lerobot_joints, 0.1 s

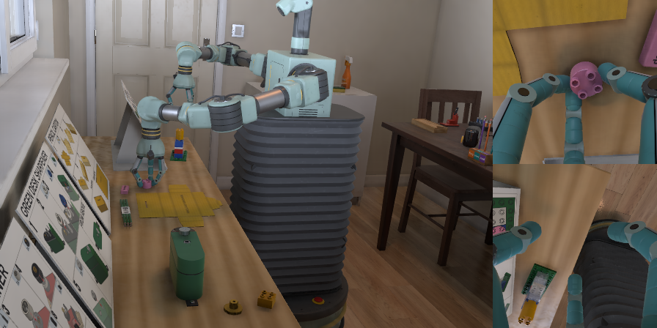R joints 97 77 -92 119 -127 114 17, 385 -410 153, 2 -3 -100, -98 21 -2, 76, tips 0 -46 147, 39 23 146, -40 23 147. L joints 77 30 -88 82 -132 101 46, 562 178 20, 0 0 -100, 90 43 0, 20, tips 0 35 147, 8 -7 146, -7 -5 145. Torso joints 253. Base. Camera 686 1840 598, -25 -92 -29, -97 24 7
{"right_j1.pos": 96.9, "right_j2.pos": 76.8, "right_j3.pos": -92.4, "right_j4.pos": 119.3, "right_j5.pos": -126.7, "right_j6.pos": 114.5, "right_j7.pos": 16.5, "right_grip.pos": 53, "right_thumb_x.pos": 0.0, "right_thumb_y.pos": -46.3, "right_thumb_z.pos": 146.7, "right_index_x.pos": 39.2, "right_index_y.pos": 22.9, "right_index_z.pos": 146.4, "right_middle_x.pos": -39.5, "right_middle_y.pos": 23.0, "right_middle_z.pos": 146.5, "left_j1.pos": 77.4, "left_j2.pos": 30.4, "left_j3.pos": -87.9, "left_j4.pos": 81.5, "left_j5.pos": -131.8, "left_j6.pos": 101.4, "left_j7.pos": 45.7, "left_grip.pos": 14, "left_thumb_x.pos": 0.0, "left_thumb_y.pos": 34.6, "left_thumb_z.pos": 146.8, "left_index_x.pos": 7.7, "left_index_y.pos": -6.6, "left_index_z.pos": 145.9, "left_middle_x.pos": -6.6, "left_middle_y.pos": -5.5, "left_middle_z.pos": 145.4, "t1.pos": 252.9, "forward.pos": 0.0, "left.pos": 0.0, "turn_left.pos": 0.0}

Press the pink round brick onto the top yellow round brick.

{"right_j1.pos": 96.9, "right_j2.pos": 76.9, "right_j3.pos": -92.4, "right_j4.pos": 119.3, "right_j5.pos": -126.7, "right_j6.pos": 114.5, "right_j7.pos": 16.5, "right_grip.pos": 54, "right_thumb_x.pos": 0.0, "right_thumb_y.pos": -46.8, "right_thumb_z.pos": 146.0, "right_index_x.pos": 39.4, "right_index_y.pos": 22.8, "right_index_z.pos": 146.1, "right_middle_x.pos": -39.4, "right_middle_y.pos": 22.5, "right_middle_z.pos": 146.5, "left_j1.pos": 78.1, "left_j2.pos": 30.6, "left_j3.pos": -87.9, "left_j4.pos": 81.8, "left_j5.pos": -131.6, "left_j6.pos": 102.0, "left_j7.pos": 45.6, "left_grip.pos": 3, "left_thumb_x.pos": 0.0, "left_thumb_y.pos": 18.3, "left_thumb_z.pos": 142.0, "left_index_x.pos": -5.7, "left_index_y.pos": 4.7, "left_index_z.pos": 136.2, "left_middle_x.pos": 7.0, "left_middle_y.pos": 4.3, "left_middle_z.pos": 136.3, "t1.pos": 253.0, "forward.pos": 0.0, "left.pos": 0.2, "turn_left.pos": 0.0}
